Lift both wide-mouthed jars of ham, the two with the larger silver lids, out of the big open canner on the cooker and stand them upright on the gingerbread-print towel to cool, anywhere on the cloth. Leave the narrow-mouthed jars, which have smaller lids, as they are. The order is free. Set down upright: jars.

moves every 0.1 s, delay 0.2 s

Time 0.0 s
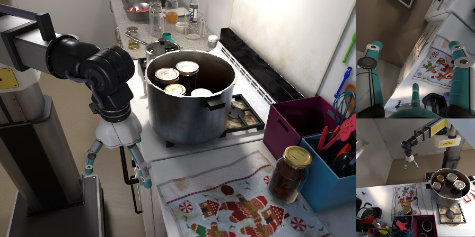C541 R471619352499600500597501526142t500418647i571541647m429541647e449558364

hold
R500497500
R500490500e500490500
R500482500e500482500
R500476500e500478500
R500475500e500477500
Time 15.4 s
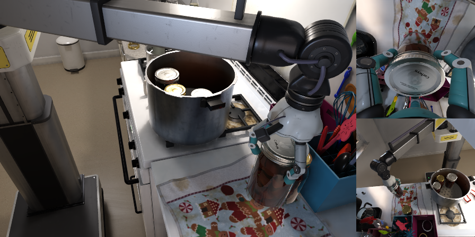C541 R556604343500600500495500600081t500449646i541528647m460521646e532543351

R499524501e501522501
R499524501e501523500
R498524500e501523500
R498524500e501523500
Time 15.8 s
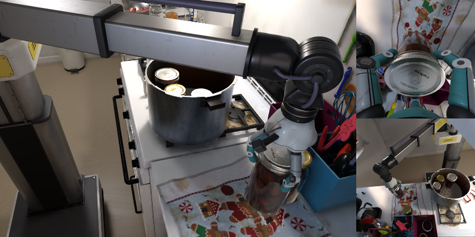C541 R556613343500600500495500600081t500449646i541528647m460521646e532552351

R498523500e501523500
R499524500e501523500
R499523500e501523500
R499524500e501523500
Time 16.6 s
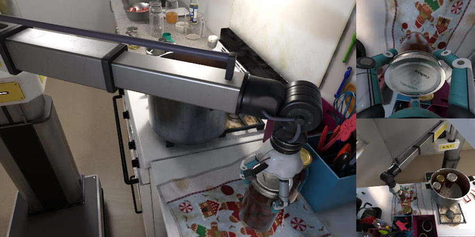C541 R555633343500600500495500600081t500449646i541528647m460521646e532572351

R499523500e501523500
R498519500e501523500
R499512500e500518500
Re501509500
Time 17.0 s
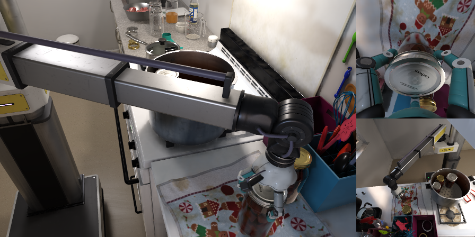C541 R555643343500600500495500600081t500449646i541528647m460521646e532582351

Rt500536491i458472481m539479483
hold
hold
R498502501t500529494i465477487m532483488
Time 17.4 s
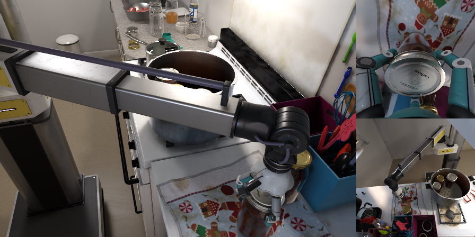C541 R555645343500600500495500600081t500449646i541527647m460521646e532583351

Rt500511499i486491498m513493498
Rt500499500i500500501m500500501
R501501500i501500500
Ri501501500m500501500
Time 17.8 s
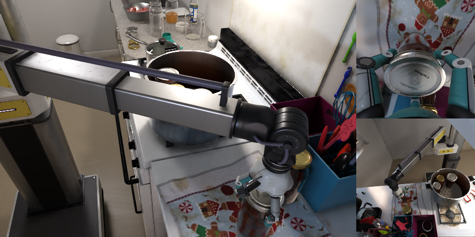C541 R555645343501600500495500600083t500447646i541527647m459521646e531584351

Rt500501500m500501500
Rt500499500i501501500m498501500
Rt500495500i505502500m493505500
Rt500491501i509503500m490507500
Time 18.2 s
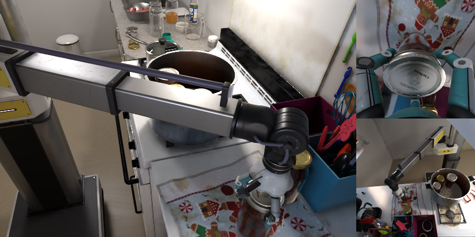C541 R555646343500600500495500600087t500446646i543529647m458522647e532584351

R500500500t500490501i510503500m489508500
Rt500495500
Rt500499500
Rt500501500
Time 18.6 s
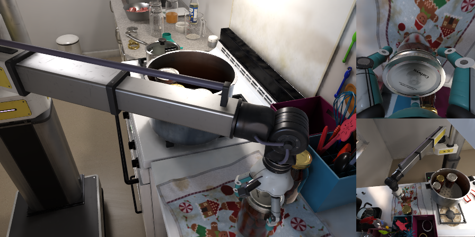C541 R555646343500600500495500600108t500435647i552532647m447530647e532584351

Rt500501500
hold
hold
hold
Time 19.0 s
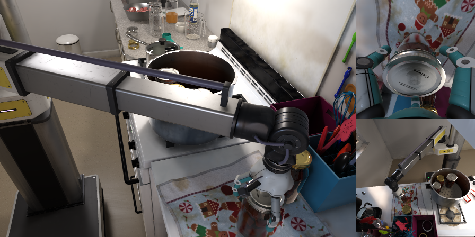C541 R555646343500600500495500600111t500436647i554532647m445531647e532584351

R500497500
R500492500e501492500
R499485500e500485500
R499478500e500480500
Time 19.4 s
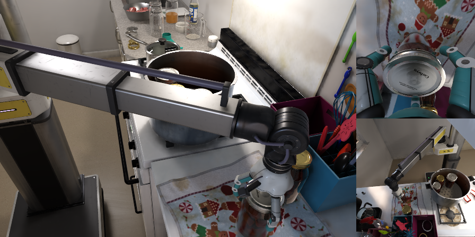C541 R555645343500600500495500600111t500437647i554532647m445531647e532584351

R500472500e501477500
R500469500e501477500
R500471500e501477500
R500471500e501477500
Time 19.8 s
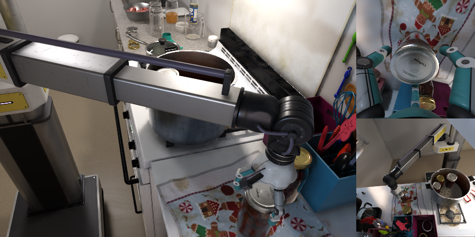C541 R555636343500600500495500600111t500437647i554532647m445531647e532573351

R500470500e501477500
R500471500e501477500
R499471500e500477500
R499471500e500477500
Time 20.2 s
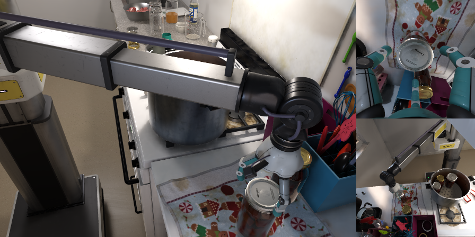C541 R555626343500600500495500600111t500437647i554532647m445531647e532563351

R500470500e501477500
R500470500e501477500
R500471500e501477500
R500474500e501477500
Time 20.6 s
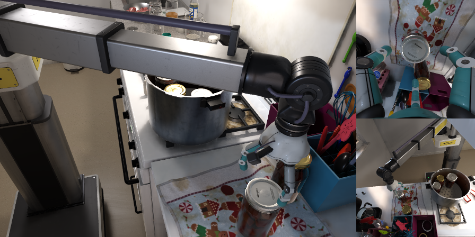C541 R555616343500600500495500600111t500437647i554532647m445531647e532553351

R500480500e501480500
R500489500e501490500
hold
hold
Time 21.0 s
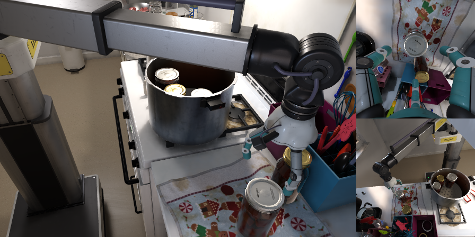C541 R555607343500600500495500600111t500437647i554532647m445531647e532546351

R495501507500498500500
R490500516500495500500
R484499527500492500500
R480499536500490500500
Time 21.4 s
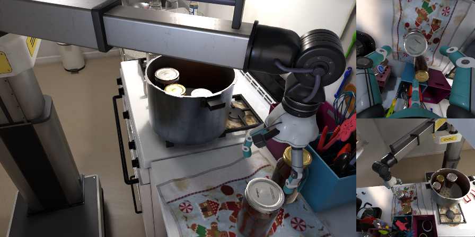C541 R554608345500600500493500600111t500437647i554532647m445531647e530546354

R475500544500488500500
R473500547500487500500
R472500549500486500500
R472499549500486501500
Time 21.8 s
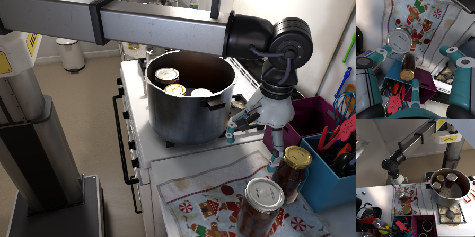C541 R545607361500600500477500597111t500437647i554532647m445531647e520546370

R472499549500486501500
R473500549500486500500
R472500548500486500500
R472500548500486500500
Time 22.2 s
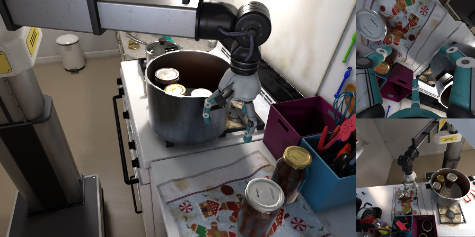C541 R534607382500600500458500591111t500437647i554532647m445531647e508546389

R472500549501486500500
R473500549501487500500
R473500549500487500500
R472500549500486500500
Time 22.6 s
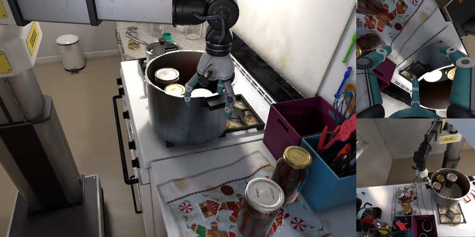C541 R524607400500600500442500582111t500437647i554532647m445531647e500546403

R472500549500486500500
R472500548501486501500
R472500548501486501500
R472500548500486500500
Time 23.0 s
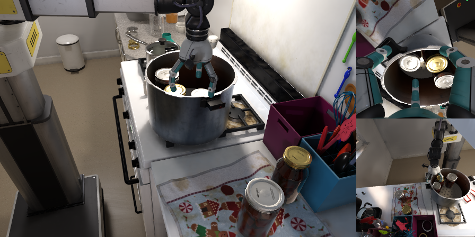C541 R513607421500600499427501569111t500437647i554532647m445531647e488546421

R472500549500486500500
R473500548501487500500
R476500543501488500500
R480500536500490500500
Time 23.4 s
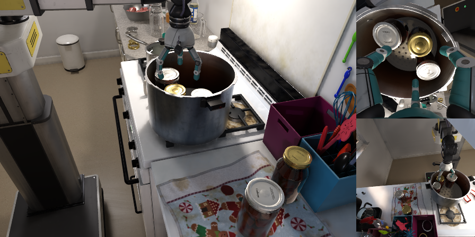C541 R500607444500600499413500550111t500437647i554532647m445531647e474546443

R485500526500493500500
R490500517501495500500
R495500508
hold
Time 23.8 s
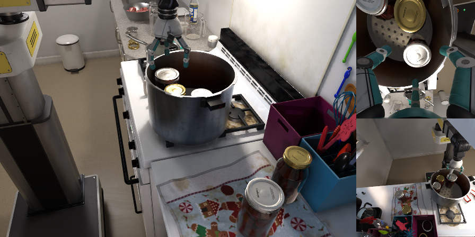C541 R493607458500600499408501538111t500437647i554532647m445531647e468546453

R500500500500500501500
hold
R500500500500500500500
hold
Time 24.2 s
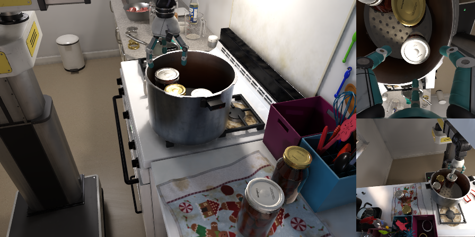C541 R492607459500600500407500537111t500437647i554532647m445531647e468546453

R500504500e499504500
R500510500e500511500
R500518500e500517500
R500525500e500521500
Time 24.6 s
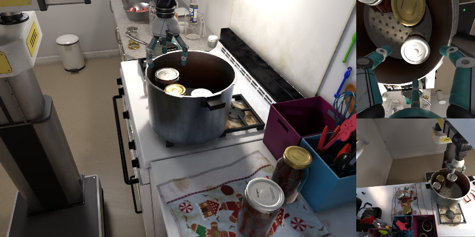C541 R492609459500600500407500537111t500437647i554532647m445531647e468548453

R500530499e500523500
R500530499e500523500
R499529500e500523500
R499529500e500523500
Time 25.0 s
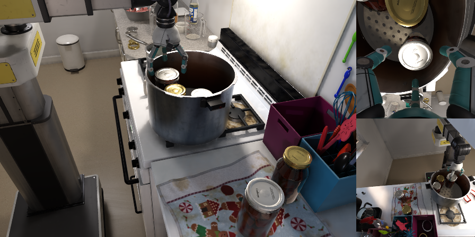C541 R492618459500600500407500537111t500437647i554532647m445531647e468558453

R500529500e500523500
R500529500e500523500
R500529500e500523500
R500527500e500523500
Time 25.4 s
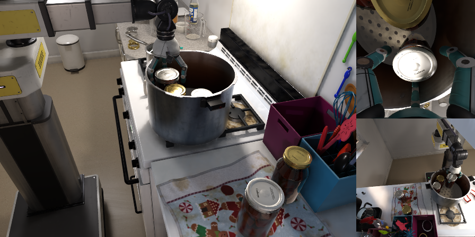C541 R492628459500600500407500537111t500437647i554532647m445531647e468567453

R500521500e500521500
R500512500e500513500
hold
hold
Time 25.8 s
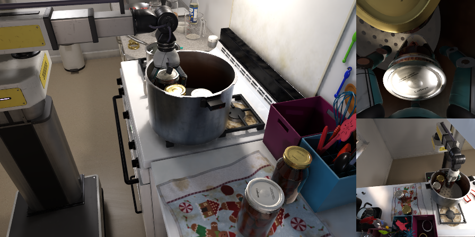C541 R492637459500600500407500537111t500437647i554532647m445531647e468576453

Rt500503500i499499500m501500500
Rt500505500i497497500m503499500
hold
Rt500503500i496498500m503498500
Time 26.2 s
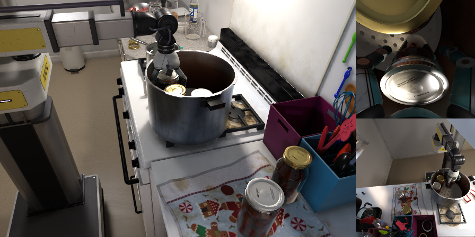C541 R492637459500600500407500537109t500438647i554532647m445531647e468576453

Ri496498500m503498500
Rt500501500i496498500m503498500
Rt500502500i496498500m503498500
Rt500503500i496498500m504498500
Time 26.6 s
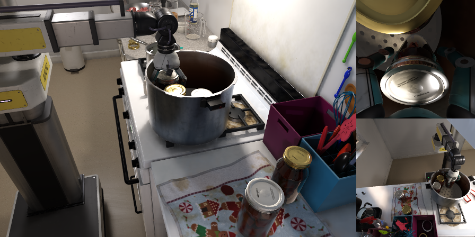C541 R492637459500600500407500537100t500442647i549529647m449529647e468576453

Rt500503500i496498500
Rt500503500i496497500m504498500
Rt500503500i496497500m504498500
Rt500503500i496497500m504498500
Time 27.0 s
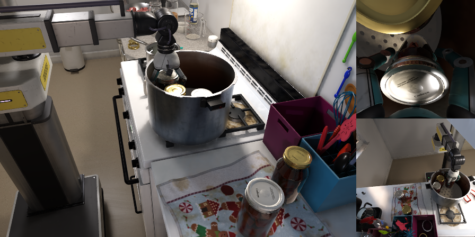C541 R492637459500600500407500537092t500445647i545526647m453527647e468576453

Rt500504500i501500500m504498500
R500500500t500499500i501500500m504498500
Rt500508499i488493498m511494498
Rt500523496i470483492m527484493
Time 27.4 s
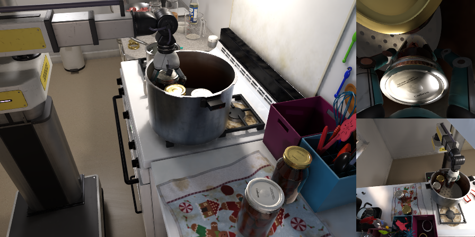C541 R492637459500600500407500537087t500447647i544526647m456525647e468576453

Rt500536491i457475482m541476483
Rt500536491i456475481m542476482
Ri457474481m542476482
hold
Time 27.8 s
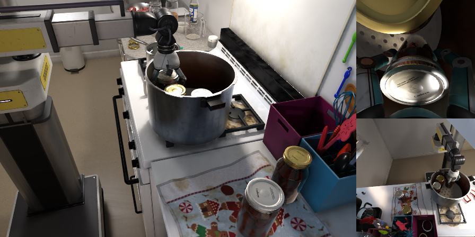C541 R492637459500600500407500537082t500450646i542525646m458524646e468576453

hold
hold
R500495500e500496500
R500488500e500489500
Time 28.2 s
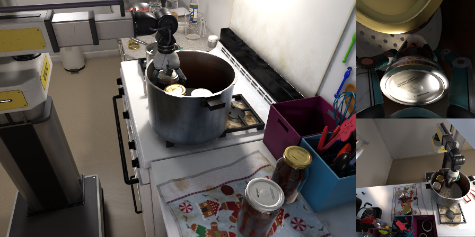C541 R492637459500600500407500537082t500450646i542525646m459524646e468576453

R499480500e500481500
R498471499e499478500
R499466499e499477500
R499466500e500477500
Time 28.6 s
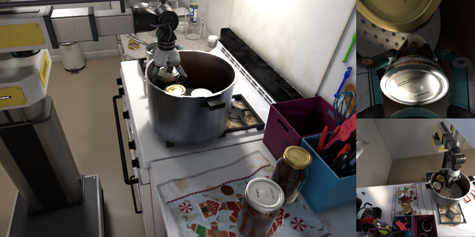C541 R492632459500600500407500537082t500450646i542525646m459524647e468569453

R499466500e500477500
R499466500e500477500
R499466500e500477500
R499466500e500477500
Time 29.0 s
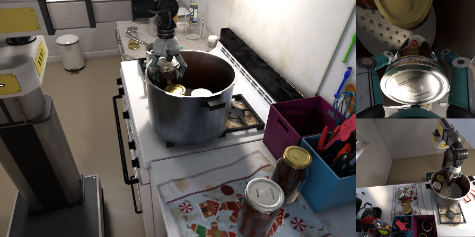C541 R492622459500600500407500537082t500450646i542525646m459524647e468559453

R499466500e500477500
R499466499e500477500
R499468499e500477500
R499473500e500478500
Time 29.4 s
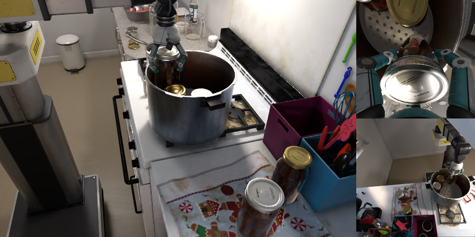C541 R492612459500600500407500537082t500450646i542525646m459524647e468549453

R499480500e500485500
Re500495500
hold
hold
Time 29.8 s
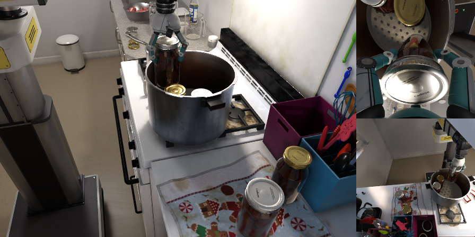C541 R492603459500600500407500537082t500450646i542525646m459524647e468542453

hold
hold
hold
R503497500500501494500i458473481
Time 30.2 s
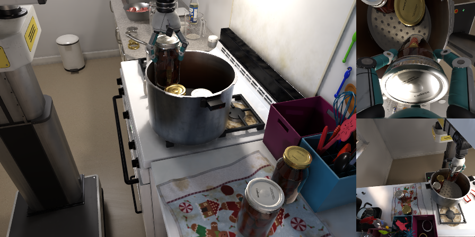C541 R492603459500600500407500537082t500450646i542525646m459524647e468542453

R507496500499501488500
R509494499499502483500
R511491497499503481500
R512489494499504481500
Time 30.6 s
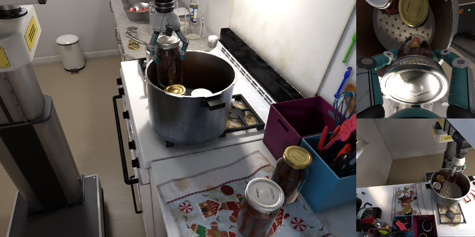C541 R495603459511599499408511538082t500450646i542525646m459524647e463542453

R512486490499505481500
R512484485499505481500
R511481479499504481500
R511479473499504480500
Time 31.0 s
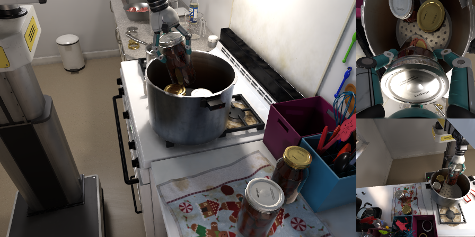C541 R501599456538593496417536543082t500450646i542525646m459525647e453542451

R511476468499505480500
R511474462498505480500
R512473458498504481500
R512474454498504483500
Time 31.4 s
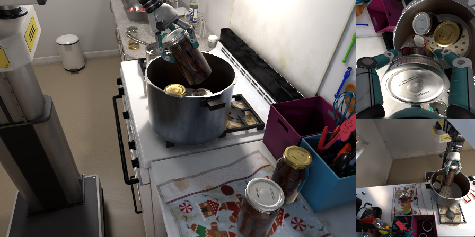C541 R507592446558581491430555546082t500451646i543526646m459526646e447542445

R512477451499504486500
R512485450500504491500
R511494450501504496500
R510504450502504503500
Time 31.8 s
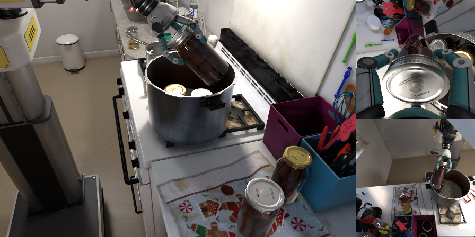C541 R512582426574565486448570548082t500451646i543526646m460526646e442542432

R509512450503505508500
R508519452505505513500
R508522454505504516500
R508522456505504517500
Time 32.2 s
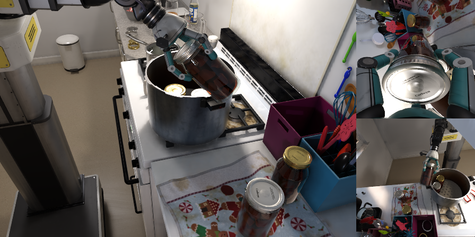C541 R518585402569570484447565555082t500452646i543526646m460526646e452542411

R507520457506504517500
R507518460506504517500
R507516463505504518500
R506513466505505518500
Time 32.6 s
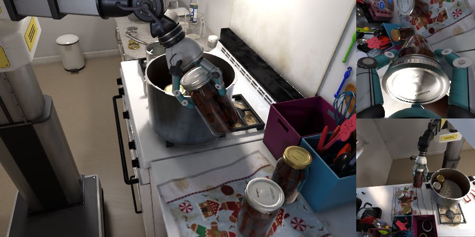C541 R521595384548587488436544564082t500452646i543526646m460526646e469542394

R505511469505505518500
R504508473505504518500
R503505477505503518500
R502503482504503516500
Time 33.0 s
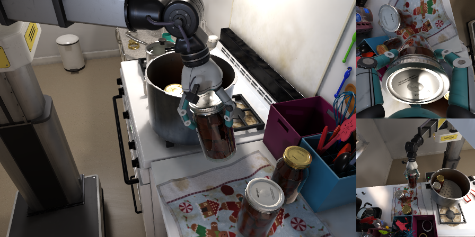C541 R523602370523597494432520571082t500451646i543526646m460526647e487542379

R500500486503502514500
R499498493502501508500
Ri456471480m540475482
hold
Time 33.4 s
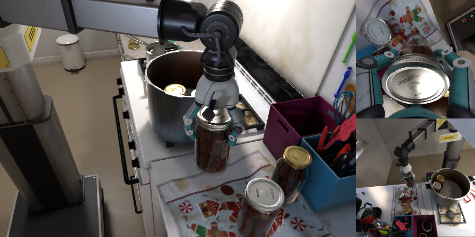C541 R523604363501600500432501574082t500451646i543526646m460525647e499542370

hold
R499498500
R499501500e500506499
R499506500e500511499
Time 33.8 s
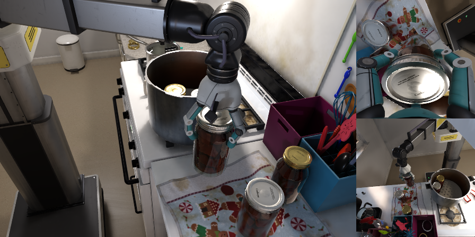C541 R523604363500600500433500574082t500451646i543526646m460525647e499542370

R499513500e501515499
R499519500e501519500
R499524501e501522500
R499524501e501523500
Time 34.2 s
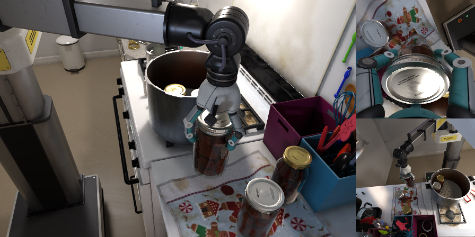C541 R523608362500600500433500574082t500451646i543526646m460525647e499547370

R499524500m539475483e501523500
R499524500e501523499
R498525500e501523499
R498524501e500523500
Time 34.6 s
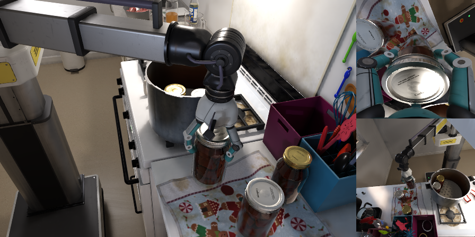C541 R523618363500600500433500574082t500451646i543526646m459525647e499557370

R499524500e501523500
R499525500e501523500
R499524500e501523499
R499524501e501523500
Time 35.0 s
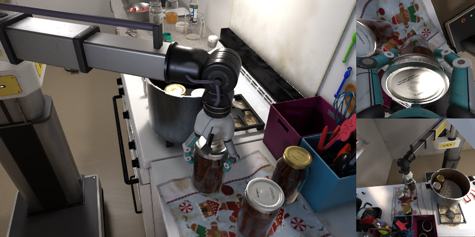C541 R523628363500600500433500574082t500451646i543526646m459525647e499567370

R499524501e501523500
R499524500e501523500
R499525500t501534490i455471479m539476484e501523499
R499524500e501523499
